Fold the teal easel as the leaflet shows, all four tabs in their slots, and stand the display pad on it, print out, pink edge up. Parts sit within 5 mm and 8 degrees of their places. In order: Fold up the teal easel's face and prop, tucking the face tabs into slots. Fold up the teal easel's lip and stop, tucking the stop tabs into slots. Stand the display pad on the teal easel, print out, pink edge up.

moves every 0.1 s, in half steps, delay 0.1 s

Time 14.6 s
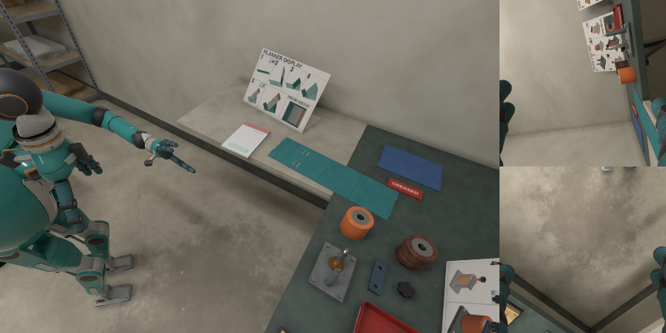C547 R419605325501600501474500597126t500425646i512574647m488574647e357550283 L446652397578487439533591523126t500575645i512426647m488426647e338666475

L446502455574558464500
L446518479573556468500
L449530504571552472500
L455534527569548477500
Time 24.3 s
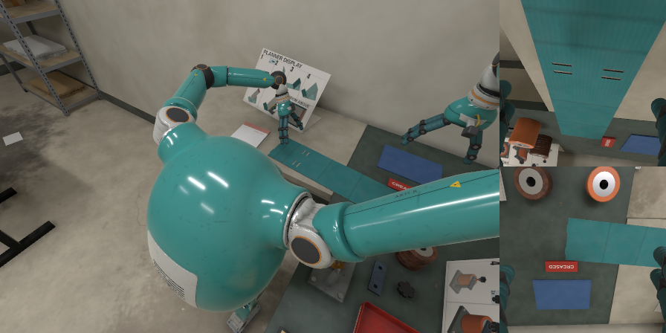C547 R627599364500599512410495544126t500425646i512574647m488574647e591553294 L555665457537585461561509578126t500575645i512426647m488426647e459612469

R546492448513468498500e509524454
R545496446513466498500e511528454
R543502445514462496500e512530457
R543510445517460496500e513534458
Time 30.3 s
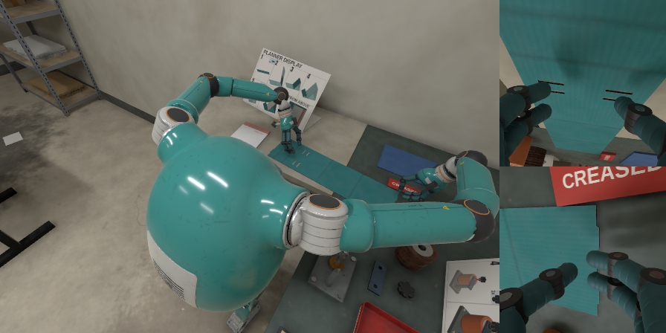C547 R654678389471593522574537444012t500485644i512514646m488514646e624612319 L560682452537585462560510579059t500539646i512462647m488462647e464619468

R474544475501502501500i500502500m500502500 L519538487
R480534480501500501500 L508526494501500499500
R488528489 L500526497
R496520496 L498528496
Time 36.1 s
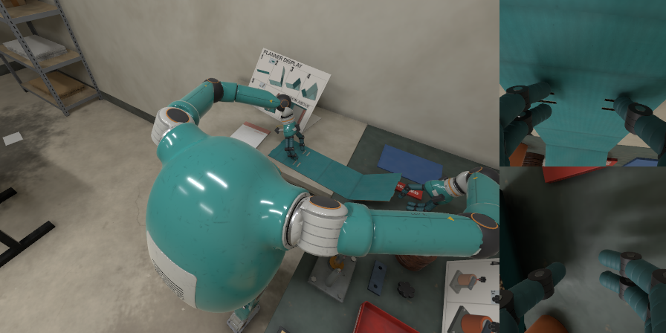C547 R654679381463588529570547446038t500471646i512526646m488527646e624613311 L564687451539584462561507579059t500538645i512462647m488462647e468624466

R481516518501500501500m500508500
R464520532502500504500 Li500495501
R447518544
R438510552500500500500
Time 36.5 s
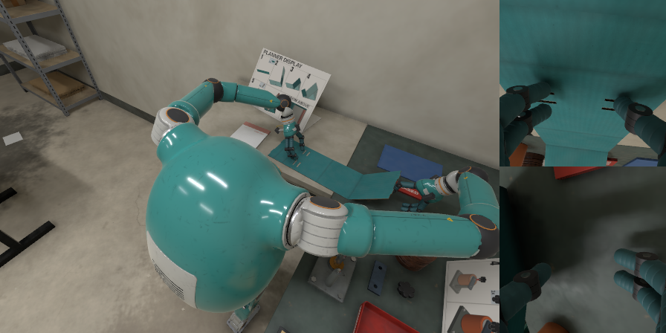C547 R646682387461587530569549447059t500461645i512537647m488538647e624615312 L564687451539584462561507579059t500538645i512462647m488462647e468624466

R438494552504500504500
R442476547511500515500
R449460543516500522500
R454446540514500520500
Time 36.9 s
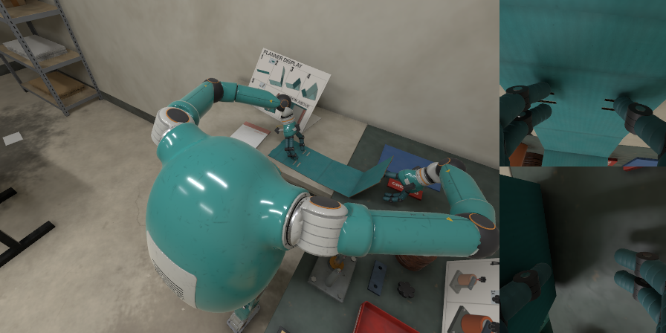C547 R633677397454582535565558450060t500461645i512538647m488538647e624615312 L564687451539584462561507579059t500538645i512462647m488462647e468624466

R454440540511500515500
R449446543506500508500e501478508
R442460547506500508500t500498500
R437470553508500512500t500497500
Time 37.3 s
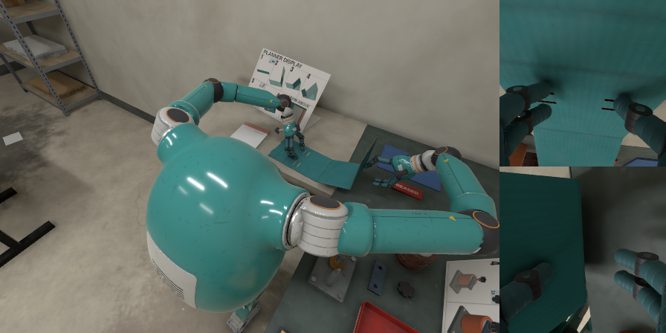C547 R623666404449576540561565454058t500463645i512538647m488538647e624612312 L564687451539584462561507579059t500538645i512462647m488462647e468624466

R434486556
R431498557500500500500t500496501
R431510557494500492500
R433518555488500487500 Li500494501
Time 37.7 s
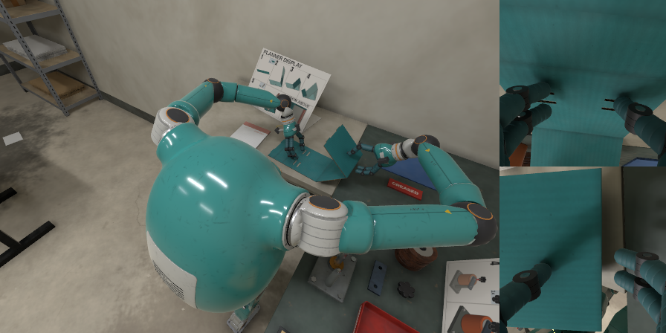C547 R607663417447575541559567455061t500460646i512538647m488538647e624612320 L564687451539584462561507579059t500538645i512462646m488462647e468624466

R437520553486500482500 Lt500509501
R443522549484500478500e490476569
R447524544483500477500
R454524540482500476500t500503500i500497500m500498500
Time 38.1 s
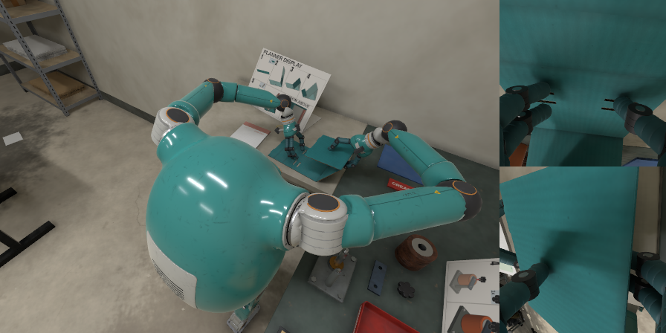C547 R595667426457584533567554449063t500459646i512539647m488539647e623609331 L564687451539584462561507579059t500538645i512462646m488462647e468624466

R462526533480500474500t500507499i500495500m500495500
R471528527480500474500 Li500495501
R480522520485500481500t500506499i500494499m500494499
R492512512t500506499i500493499m500493499
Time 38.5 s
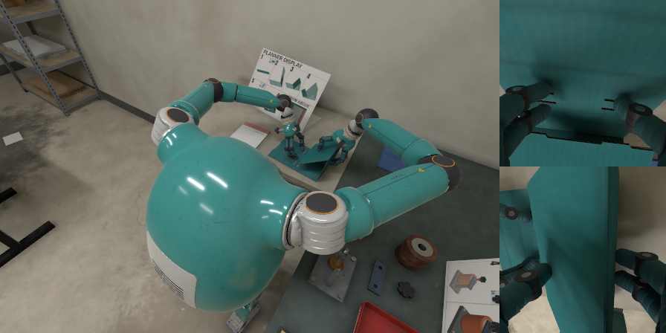C547 R587672432474594520575533443057t500463645i512537647m488537647e618605346 L564687451539584462561507579059t500538645i512462646m488462647e468624466

Rt500506499i500493499
Rt500504500i500496500m500496500
Rt500501500i500498500m500498500
hold
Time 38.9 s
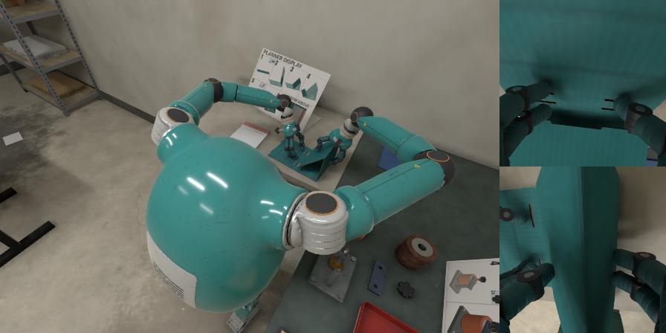C547 R587672432476595519576530442053t500465645i512535646m488535646e617604349 L564687451539584462561507579059t500538645i512462646m488462647e468624466

R500504503500500500500t500499500i500499500m500499500
R495506509495500493500t500499500
R488508513488500487500m500500501
R485508516486500482500
R487510515486500482500i500499500
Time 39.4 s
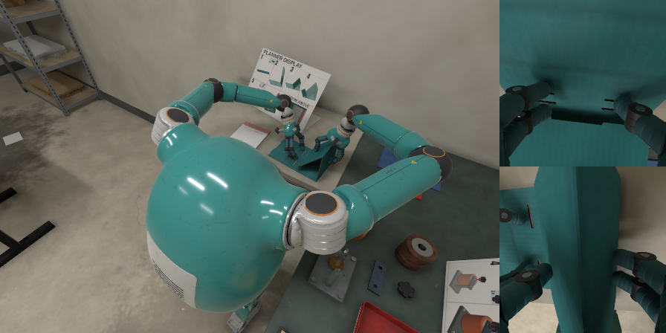C547 R585673434483598513577522440056t500463645i512536646m488536647e613602356 L564687451539584462561507579059t500538645i512462646m488462647e468624466

R494508510491500489500t500500501i500499500
hold
Li500495502
hold
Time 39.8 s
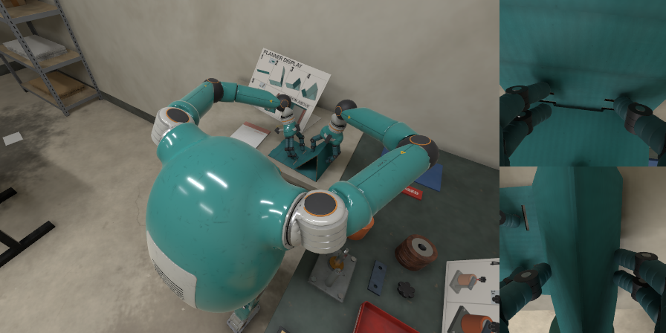C547 R583674435490599508578513439058t500461646i512536646m488537647e610601360 L564687451539584462561507579059t500538645i512462646m488462647e468624466

R500504503t500501499
R498508506496500496500
R495510509491498492500 Lt500510500
R492508509491498492500
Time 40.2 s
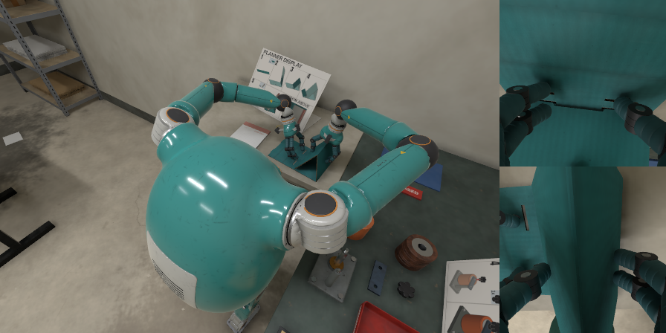C547 R583674435491599507579512439058t500461646i512536646m488537647e610601361 L564687451538584462561508579059t500538645i512462647m488462647e468624466

R492502509
R498498506503500503500 Lt500509501i500494501
R500496503507500507500
R500496503t500499500i500499500m500499499
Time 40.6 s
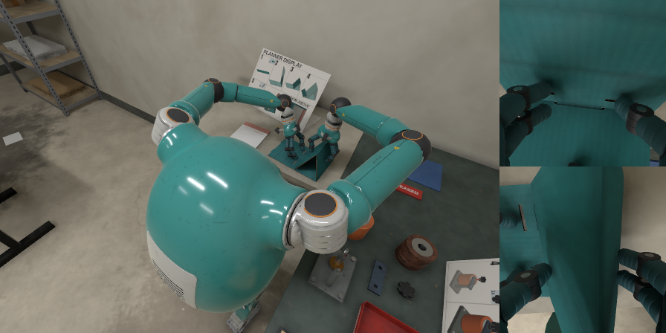C547 R582674436494600504579507439060t500462645i512539647m488539647e608601364 L564687450538584462561508579059t500539645i512462647m488462647e468624466

Ri500499500
R501502501500500500500m500498499 L501502501500500500500t500509501i500494501
Ri500497500
Lt500506501i500497500
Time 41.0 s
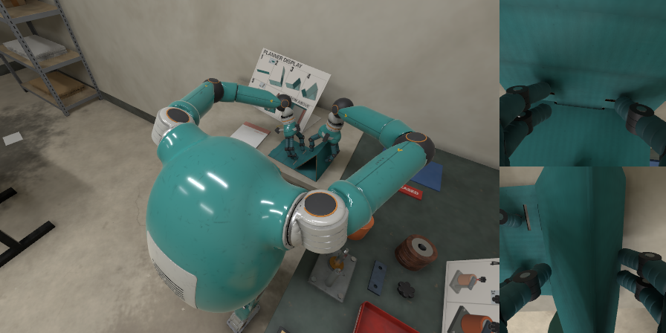C547 R582674436492600506579510439061t500461645i512539647m488539646e609601362 L564687451538584462561508579066t500544645i512458647m488462647e468623466

Ri500499500m500499500 Lt500501501i500503500
Lt500498501i500505499
Lt500496500
R500514500500500503500 Lt500495500
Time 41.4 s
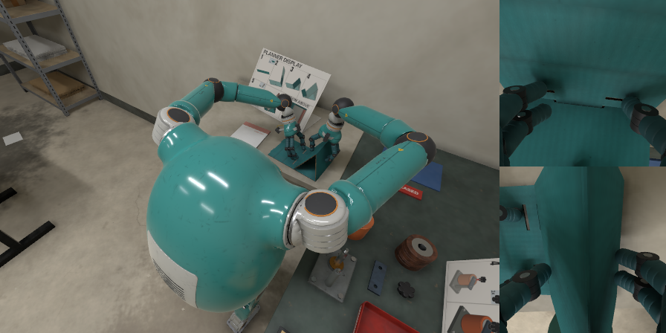C547 R583673436493600507579510439060t500461645i512538647m488538646e609600362 L564687451538584462561507579068t500546646i512459647m488462647e468623466

R501530499502500507500 Lt500495500
R501538496502500507500 Lt500496500
R501538496 L500504500t500496499
R500536497
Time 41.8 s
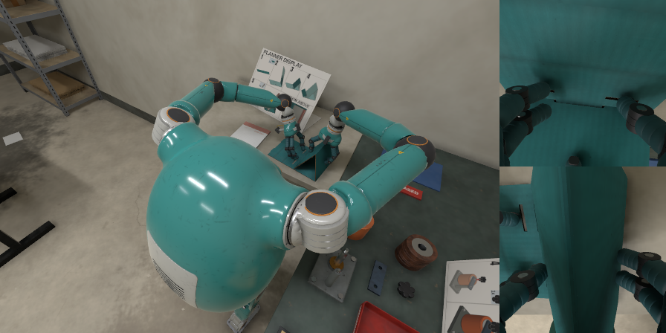C547 R583677436489599508579514440066t500457645i512540647m488540646e610604361 L564687451538584462561507579061t500540646i512462647m488462647e468623466

R500534497t500506501i500496500
R500528497t500509501m500496501 Lt500501500
Rt500511501i500493500m500494501 Lt500501500
Rt500513500
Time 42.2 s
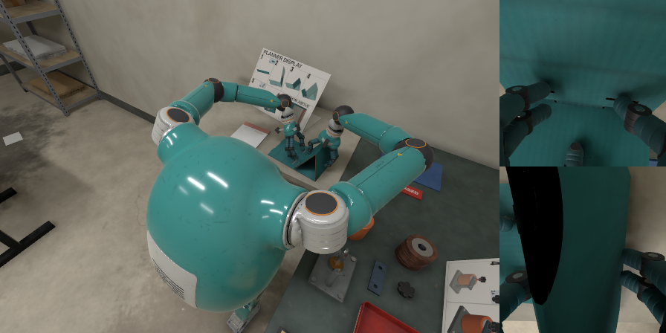C547 R583680436489599509579514440072t500453646i512543646m488542646e610605361 L564687451538584462561508579059t500538645i512462647m488462647e468623466

Rt500514500i500491500m500492500
Rt500515499m500491500
R500524497t500517499i500490500 L491490508500506500500t500492500i500508500m500508500
R500526497t500518499i500489500m500490500 L474466520504516498500t500488500i500512500m500512500
R500530497t500519499i500488500m500489500 L466458526510528495500t500488500i500512500m500512500
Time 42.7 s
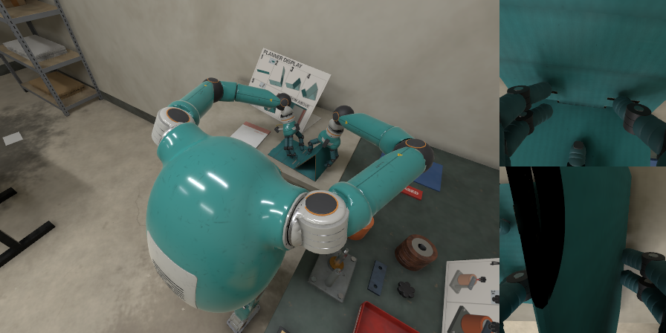C547 R583680436489599509578514440072t500454646i512543646m488543647e610605361 L562685451537584461564507577053t500535645i512465647m488466647e468623466

R500534497t500520498i500487499m500488499 L470478522515538489500t500488500i500512500m500512500
R500536497t500522498i500486500m500487500 L477496517519544485500t500489500i500512500m500511500
Rt500523497i500485499m500486499 L480502517520546483500t500493498i500505499m500506499
R500538497t500524497i500484499m500485499 L478500518522546484500t500498500i500502500m500503500
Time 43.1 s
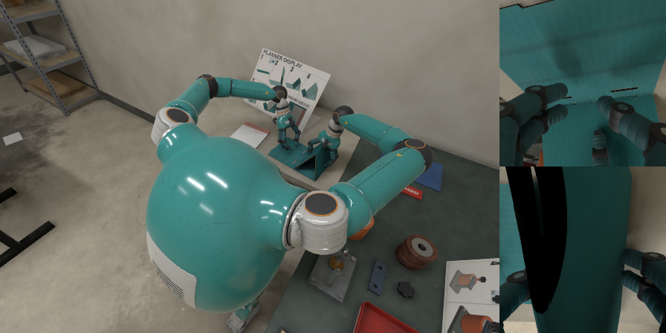C547 R583680436489599509578514440071t500454646i512543646m488543647e610605361 L555681455534586462583492556024t500521645i512479647m488480647e463621468

Rt500525497i500483499m500484499 L477502517522546484500t500496499i500504499m500504499
Rt500526497i500482499m500483499 L480500517520544483500t500487496i500511497m500511497
Rt500527496i500481499m500482499 L478500518520544483500t500499500i500502500m500502500
Rt500528496i500480499m500481499 L480500517522544484500t500492497i500507498m500507498
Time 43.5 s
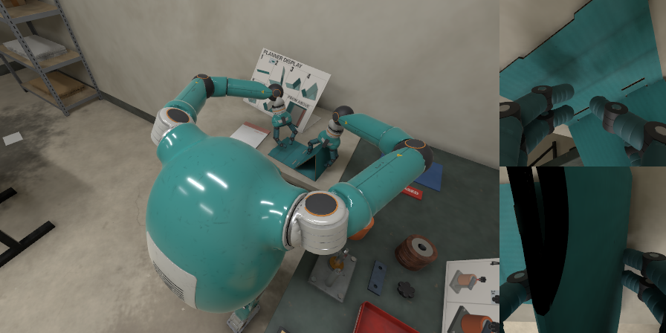C547 R583680436489599509578514440071t500455645i512543646m488543646e610605361 L550681459532588465594475523009t500512643i512486645m488487645e459621468

Rt500529496i500479499m500480499 L480500517522544484500t500506503i500496502m500496502
Rt500530496i500478499 L480500517520546483500t500505502
Rt500531495i500477498m500479498 L478502516519546485500
Rt500532495i500476498m500478498 L480504517522544484500
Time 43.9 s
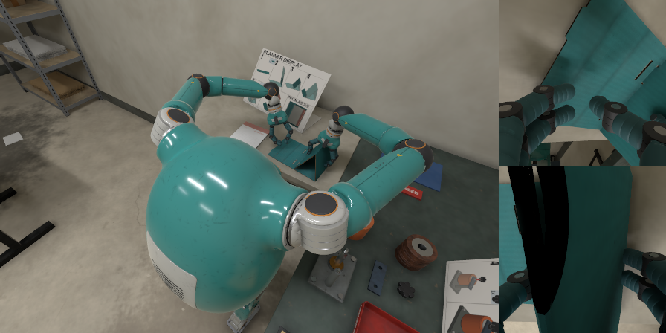C547 R583680436489599509578514440071t500455645i512543646m488543646e610605361 L544681462531590468591462481016t500517645i512484646m488484647e453621469

Rt500533494i500475498m500477498 L480504517522544484500
Rt500534494i500474498m500476498 L481504515519542485500m500499500
Rm500475498 L482506514518540486500
Rt500535493i500473497m500474497 L488514511514530491500
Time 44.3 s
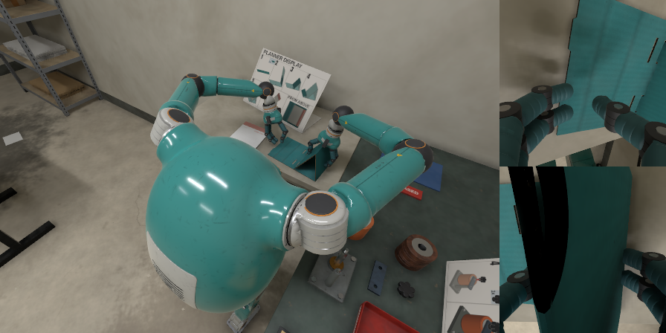C547 R583680436489599509578514440071t500455645i512543647m488543647e610605361 L540682464532591472575458449017t500518645i512483647m488483647e448621469

Ri500472497 L496528507508514499500
Ri500471497m500473497 L503536503506502505500
Ri500470496m500472496 L504532501505500507500
Rt500536493 L501522501
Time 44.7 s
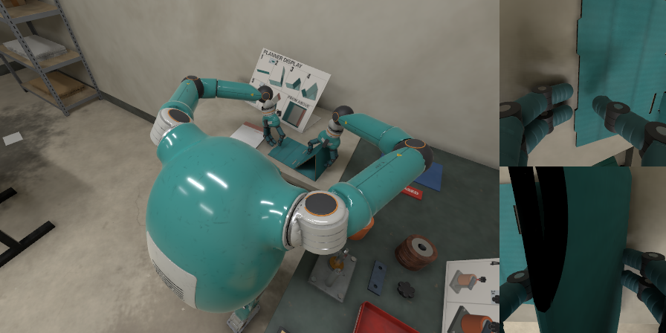C547 R583680436489599509578514440071t500455645i512543647m488542647e610605361 L539687465530592475572461442017t500518645i512483646m488483647e449623468

Rt500536492i500469495m500471495
Ri500468495 L501512501
Rt500537492m500470495 Lm500497501
R500538497i500467495m500469495 Li500496502m500496502
Rt500537491i500466494 Li500495502m500495502
Rm500468494
Ri500465493m500467494 L504508498496500496500i500494502m500494502
Rt500538491 L510504495488498487500i500494503
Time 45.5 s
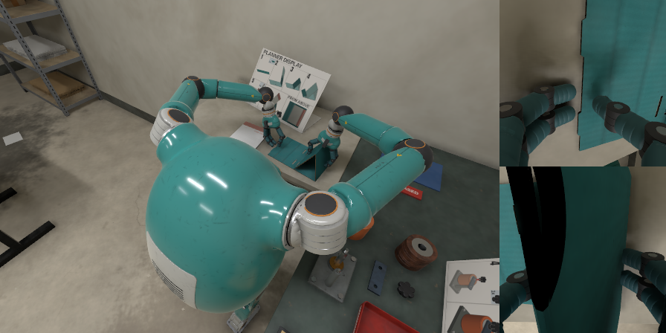C547 R583680436489599509578514440070t500455645i512542647m488542647e610605361 L539688465529593476572463441015t500518645i512486645m488486645e449623468

Ri500464492m500466493 L511502494482498481500i500494503m500494502
L507504495480500477500m500495502
Ri500463492 L508506497483500483500
Rm500465493 L511508494491500492500
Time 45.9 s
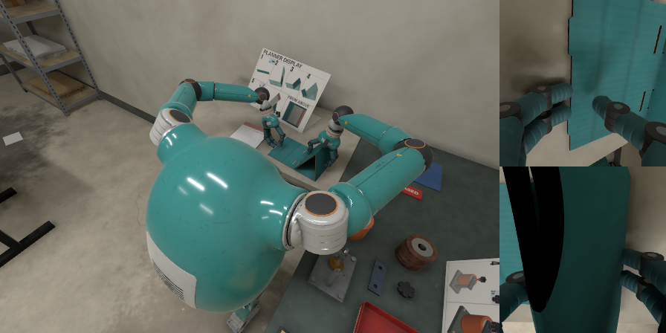C547 R583680436490599509579514440070t500454645i512541646m488541647e610605361 L540687464541585466566447447018t500518645i512482647m488482647e444628467

Ri500462492 L515508489
Rm500464492 L515510489m500498501
Ri500461491 L515510489i500499501m500500501
Rm500463492 Li500501501
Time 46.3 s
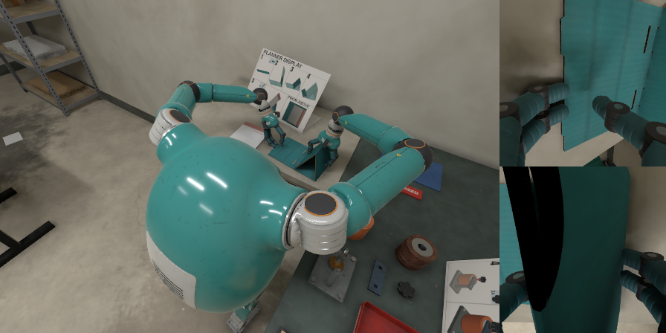C547 R583680436490599509579514440070t500454645i512541646m488541647e610605361 L541686463543584466565445447021t500518645i512479647m488479647e445628467

Ri500460491 Lm500503500
Ri500460490m500463491 Li500503500m500504500
Rm500462491 Li500504500m500505500
Ri500460490 L514508491
L514502491i500505499m500506499
L515494489i500506499m500507499
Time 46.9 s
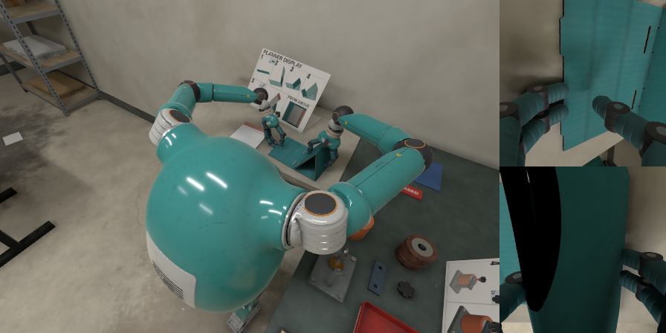C547 R583680436490599509579513440070t500453645i512541647m488540647e610605361 L542686463542584466566446447022t500518645i512479648m488479648e445627467

Ri500459489m500461490 L515488489i500507499m500508498e503492503
L515480489497500497500i500509498m500510497e506486502
Rt500540491 L516478488499500499500i500511497m500512496
Rm500461489 L522476484503500505500i500513497m500514496
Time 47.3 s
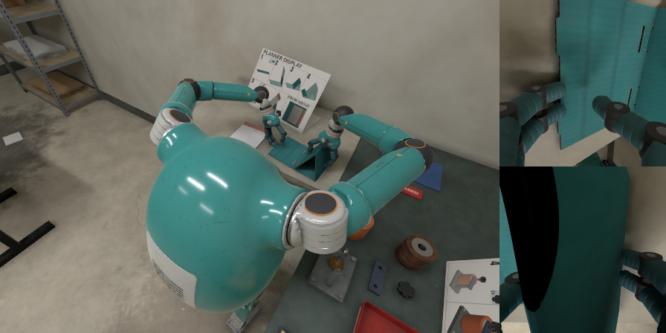C547 R583680436490599509579513440070t500453645i512540646m488540647e610605361 L542683463542584466566446447024t500518645i512476649m488476649e445624468

Rm500460489 L529476480509502514500i500514496m500515495
R497540500 L535474472514502520500i500515496m500515495
L542474468517502526500i500516495m500517494
L545480465519502527500i500517495m500517494
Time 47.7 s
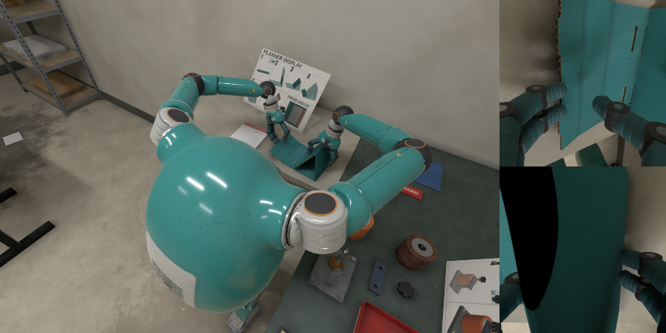C547 R583680436490599509579513440070t500453645i512540646m488540647e610605361 L545677461530592476572462442023t500518645i512477648m488478648e455616469

L546486463520502526500i500517494m500518494
R496540499i500459488 L534496474512502516500i500517495
Rm500459488 L511508494497502500500i500516495m500516495
L487518512485500487500i500512497m500511497
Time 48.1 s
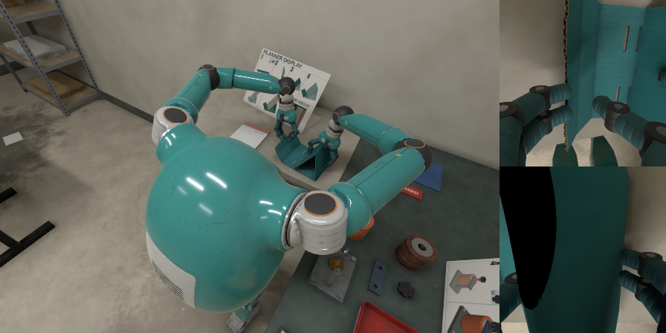C547 R583680436490599509579514440070t500453645i512540646m488540646e610605361 L549672457514598489576482438015t500518645i512485645m488486645e467611467

L473520524482500481500i500506499m500505499
Rt500542491 L468522528483500480500i500501501m500500501
L468524530485500481500i500496503m500494503
R496538499i500461489m500461489 L473522527489500488500i500490504m500490504
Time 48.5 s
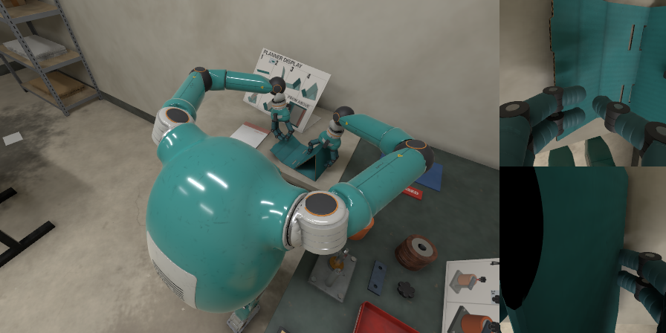C547 R583680436489599509578514440070t500452645i512539646m488538646e610605361 L545674460525595480574468440006t500518645i512495642m488495642e456615469

L487514515494500495500i500490503m500490503
Lm500493502
Ri500461490 Li500496501
hold
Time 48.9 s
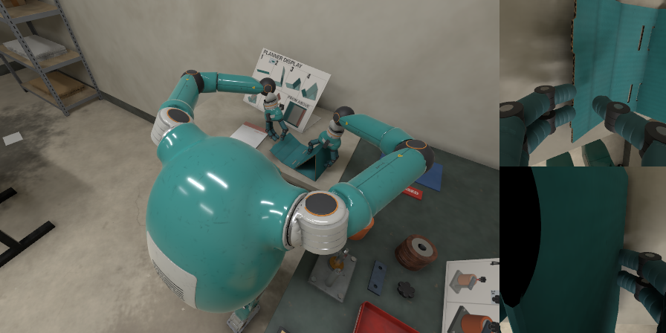C547 R583680436489599509578514440070t500452645i512539646m488538646e610605361 L541677463530592475571461442016t500518645i512484646m488484646e449618469

Rt500542490
R494540500m500462490 L502506504
L503508505
Ri500462490 L502510507
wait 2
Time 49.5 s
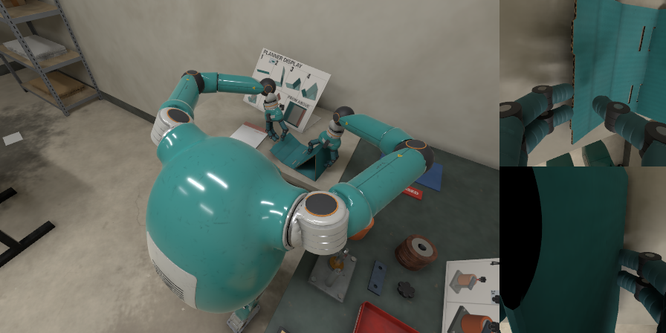C547 R583680436489599509578514440070t500451644i512539646m488538646e610605361 L541677463530592475572461442017t500518645i512483647m488484646e450618469

Ri500462491
hold
L500516506497500497500
Rm500462491 L495540509494500492500
L496548504496498496500
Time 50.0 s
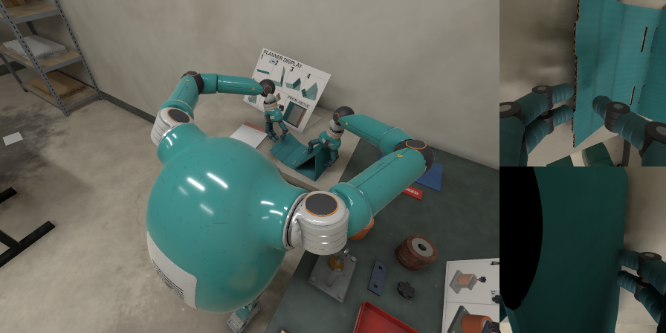C547 R583680436489599509578514440070t500451644i512539646m488539646e610605361 L541679464532591474571459443017t500518645i512483647m488484646e449619469

L508536497503498505500
Ri500462492 L522518487512500516500
L523510486517502523500
Ri500463492 L518506489520500526500
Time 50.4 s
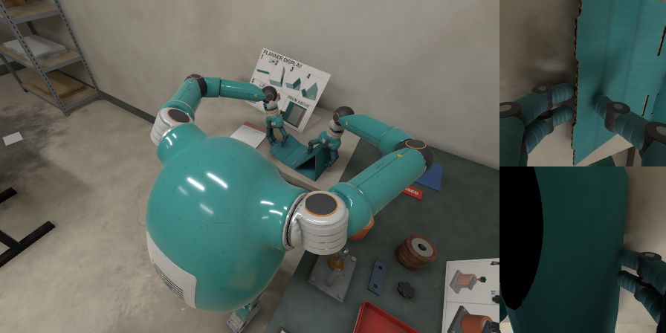C547 R583680436489599509578514440070t500452644i512539646m488539646e610605361 L543685462526594478573466441017t500518645i512483647m488484646e452621469

Rt500543490m500463491 L514502493521500527500
L514500493523500528500
L514500493523500528500
L512504495522500530500
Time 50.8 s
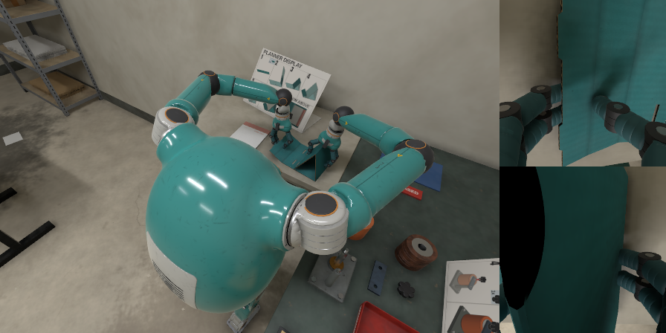C547 R583680436490599509579514440070t500452644i512539646m488539646e610605361 L545685460507600495578491438019t500517645i512481647m488481647e465617468

L512506495522500530500
L514510493523500531500t500502502i500504499m500504499
L515514492523502531500t500503502m500506498
L518520489520502529500t500502501i500507498
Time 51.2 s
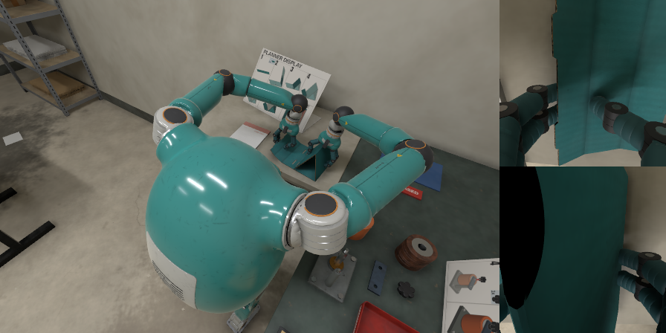C547 R583680436490599509578514440070t500452644i512539646m488539646e610605361 L546684459486598511577518439019t500514644i512478648m488477648e480613463

Ri500462491 L523526486518500524500t500499500i500510497m500509497
L530526481512500516500t500498500i500513496m500512496
L535520475503502505500
L534514477496502496500t500506504i500511497
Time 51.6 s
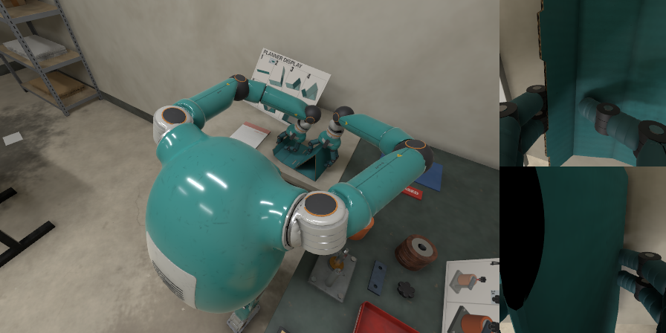C547 R583680436490599509578514440070t500452644i512539646m488539646e610605361 L550686457472593523573536442009t500504639i512478648m488477647e494614456

R494538500 L530510478491502492500t500509505i500512497m500511498
L524512482491502492500m500514497
Rm500463492 Lt500507504i500515496m500515496
L496512504493500493500t500505503m500511497
